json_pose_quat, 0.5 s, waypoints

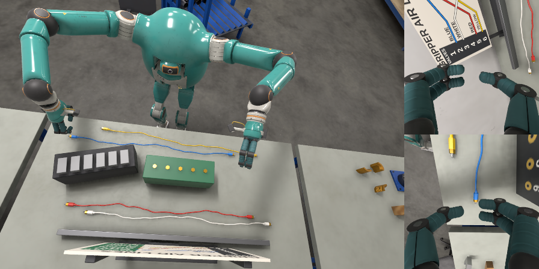R 571 -328 107, -1 0 -100, 98 18 -1, 23, tips 0 -21 130, 12 19 131, -12 19 131. L 684 376 361, 90 1 -43, -40 39 -83, 23, tips 0 21 129, 12 -19 130, -12 -19 130. Base. Camera 899 176 924, -46 7 -88, -17 97 17
{"right": {"position": [0.571, -0.328, 0.107], "rotation": [0.004, -0.639, -0.769, 0.003], "gripper": 0.023, "thumb": [0.000, -0.021, 0.130], "index": [0.012, 0.019, 0.131], "middle": [-0.012, 0.019, 0.131]}, "left": {"position": [0.684, 0.376, 0.361], "rotation": [0.447, -0.470, 0.704, -0.289], "gripper": 0.023, "thumb": [0.000, 0.021, 0.129], "index": [0.012, -0.019, 0.130], "middle": [-0.012, -0.019, 0.130]}, "base": [0.000, 0.000, 0.000]}

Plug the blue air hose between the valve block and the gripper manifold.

{"right": {"position": [0.581, -0.340, 0.072], "rotation": [-0.001, -0.664, -0.748, 0.000]}, "left": {"position": [0.616, 0.409, 0.253], "rotation": [0.241, -0.649, 0.701, -0.172]}}
